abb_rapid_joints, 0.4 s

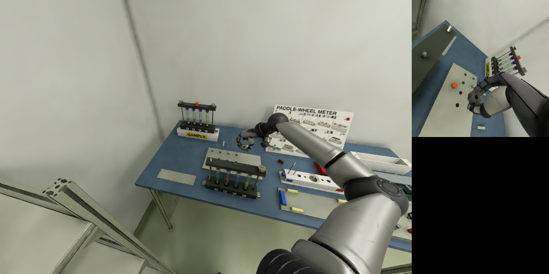R joints 126 86 57 90 -72 -59 -28, 487 -397 1049, 0 0 -100, 89 46 0, 23, tips 12 20 104, 20 56 105, 6 56 104, -8 35 48. Torso joints 826. Base. Head -24 40. Camera 128 -38 1508, 70 -31 -64, -41 -91 0
MoveAbsJ [126.3,86.2,56.7,89.9,-71.5,-59.4,-28.4], vmax, fine, tool0;
g_MoveTo 23.4;
Set_thumb [12.0,20.0,104.2];
Set_index [20.1,55.9,105.5];
Set_middle [5.5,56.1,104.5];
Set_ring [-8.2,35.0,47.7];
Set_torso [825.6];
Set_base [0.0,0.0,0.0];
Set_head [-24.1,39.9];

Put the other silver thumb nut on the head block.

MoveAbsJ [130.7,83.1,58.5,105.1,-79.3,-60.8,-7.1], vmax, fine, tool0;
g_MoveTo 8.4;
Set_thumb [13.3,32.6,101.4];
Set_index [19.0,48.6,103.6];
Set_middle [5.4,52.1,103.0];
Set_ring [-8.2,35.5,47.2];
Set_base [0.1,-0.1,0.0];
